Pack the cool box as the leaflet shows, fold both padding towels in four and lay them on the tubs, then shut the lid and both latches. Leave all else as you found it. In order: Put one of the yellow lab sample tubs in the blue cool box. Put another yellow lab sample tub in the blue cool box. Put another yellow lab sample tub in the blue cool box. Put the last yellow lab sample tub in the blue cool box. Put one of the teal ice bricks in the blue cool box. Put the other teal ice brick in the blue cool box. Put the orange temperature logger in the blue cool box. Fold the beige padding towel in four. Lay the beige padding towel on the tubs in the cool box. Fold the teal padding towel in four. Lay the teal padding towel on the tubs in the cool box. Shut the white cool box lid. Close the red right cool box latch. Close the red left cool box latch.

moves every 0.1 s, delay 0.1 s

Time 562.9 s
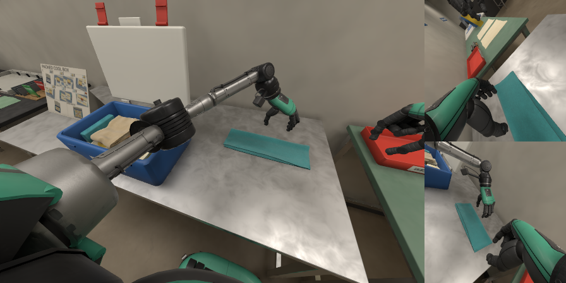C545 R600562310488598515474483595014t515526625i515568626m507543574r490540566l478539560e622556205 L563590363507598518407499538070t515496624i521411625m504411625r487410622l473411609e474548314 E520540

R500516501499500501500e501519504 L501517501499500500500e504528501
R500525501e501526503 L500527500e501541503
R501529502e501527501 L500530501e500542503
R500528501e501526500 L500527501e500538503
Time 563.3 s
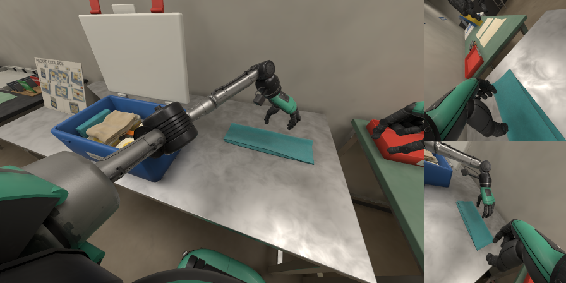C546 R599563308487598514474483595014t515526625i515568626m507543574r490540566l478539560e621555203 L562591360507598517407500538070t515496624i521411625m504411625r487410622l473411609e474550312 E520540

R499523499e502524501 L500523500e500535504
R499521499e502523501 L500520499e500534505
R500520500e502523502 L500520500e499534505
R500520500e502524502 L500520500e500534505
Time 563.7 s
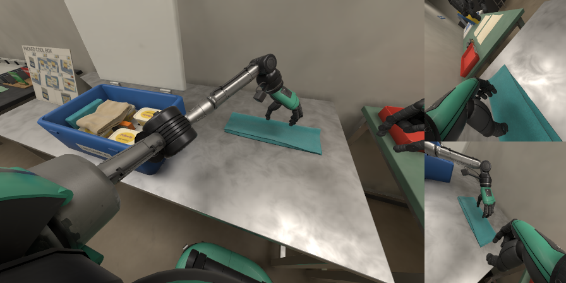C549 R598563304487598514474483595014t515526625i515568626m507543574r490540566l478539560e620555200 L560591357507598517407500538070t515496624i521411625m504411625r487410622l473411609e473555309 E520540

R500520499e502525502 L500520500e500535505
R499517499e502525503 L500516500e501534505
R500509499e503521505 L499508500e501529505
R500501499501500499500e502512504 L499500499501500500500e502516502
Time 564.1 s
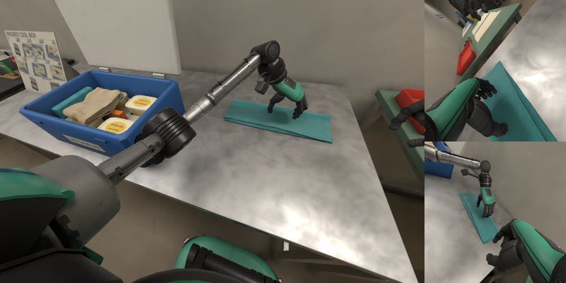C551 R596559299487598514473483595014t515526625i515568626m507543574r490540566l478539560e619554196 L558587352507598517407500537070t515496624i521411625m504411625r487410622l473411609e471558306 E520540

L500497499
R499498498
hold
hold
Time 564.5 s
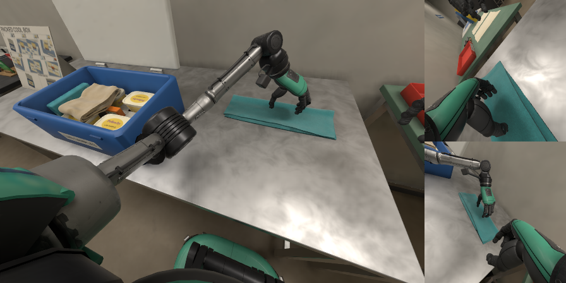C552 R596556298488598515473482595014t515526625i515568626m507543574r490540566l478539560e620555197 L558584351507598518407499537070t515496624i521411625m504411625r487410622l473411609e471560306 E520540

L500502501499500500500
L500503502498500500500
L500503502497500500500
L500504503497500501500
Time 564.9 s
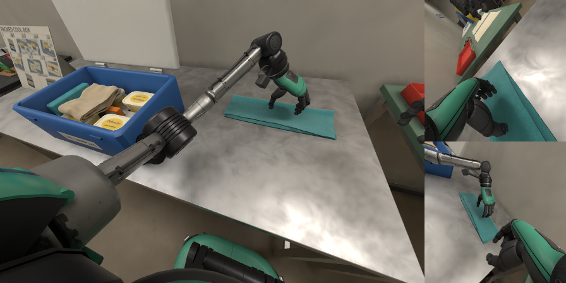C552 R596557298487598515473483595014t515526625i515568626m507543574r490540566l478539560e619555196 L558585352507598516407500537070t515496624i521411625m504411625r487410622l473411609e471559306 E520540

R500500500 L500505504496500501500
L500505505496500501500
L500505504496500501500
L500504504497500501500
